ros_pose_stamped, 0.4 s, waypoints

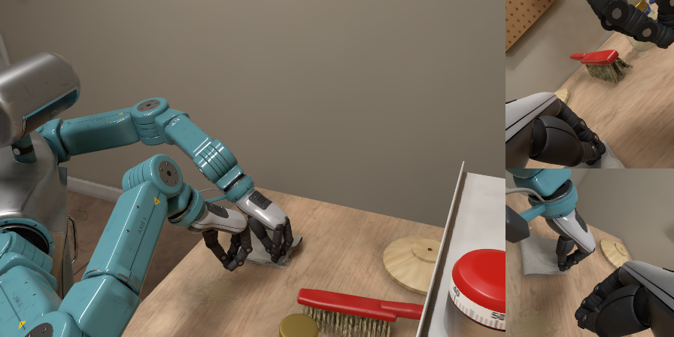R 470 -281 91, 0 0 -100, 100 0 0, 0, tips 14 47 123, 22 51 125, 6 51 124. L 584 -210 21, 11 -12 -99, -67 72 -17, 0, tips 13 -47 124, 22 -48 125, 3 -46 125. Camera 330 -939 642, 25 84 -48, 95 -31 -5
right_pose: {position: {x: 0.4702, y: -0.2806, z: 0.0912}, orientation: {x: 0.706, y: 0.709, z: -0.002, w: 0.002}}
right_gripper: {position: 0.0000}
right_thumb: {thumb_x: 0.0142, thumb_y: 0.0472, thumb_z: 0.1230}
right_index: {index_x: 0.0218, index_y: 0.0510, index_z: 0.1250}
right_middle: {middle_x: 0.0058, middle_y: 0.0510, middle_z: 0.1241}
left_pose: {position: {x: 0.5838, y: -0.2104, z: 0.0207}, orientation: {x: -0.363, y: 0.928, z: -0.077, w: 0.030}}
left_gripper: {position: 0.0000}
left_thumb: {thumb_x: 0.0130, thumb_y: -0.0475, thumb_z: 0.1238}
left_index: {index_x: 0.0217, index_y: -0.0476, index_z: 0.1248}
left_middle: {middle_x: 0.0034, middle_y: -0.0462, middle_z: 0.1249}

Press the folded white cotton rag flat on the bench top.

right_pose: {position: {x: 0.4701, y: -0.2803, z: 0.0912}, orientation: {x: 0.709, y: 0.706, z: -0.003, w: -0.003}}
right_gripper: {position: 0.0001}
right_thumb: {thumb_x: 0.0198, thumb_y: 0.0791, thumb_z: 0.1042}
right_index: {index_x: 0.0192, index_y: 0.0283, index_z: 0.1132}
right_middle: {middle_x: 0.0052, middle_y: 0.0411, middle_z: 0.1187}
left_pose: {position: {x: 0.5838, y: -0.2104, z: 0.0177}, orientation: {x: -0.363, y: 0.928, z: -0.077, w: 0.030}}
left_gripper: {position: 0.0009}
left_thumb: {thumb_x: 0.0197, thumb_y: -0.0822, thumb_z: 0.1039}
left_index: {index_x: 0.0178, index_y: -0.0228, index_z: 0.1108}
left_middle: {middle_x: 0.0052, middle_y: -0.0342, middle_z: 0.1171}
